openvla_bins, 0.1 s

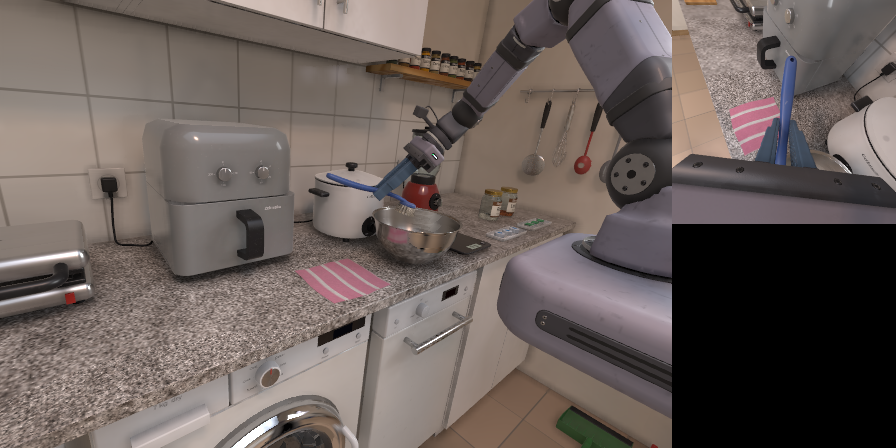R 108 -80 829, -72 65 25, -6 -41 91, 18. Camera 389, 7 -95 -31

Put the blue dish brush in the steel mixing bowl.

141 125 141 124 131 133 1
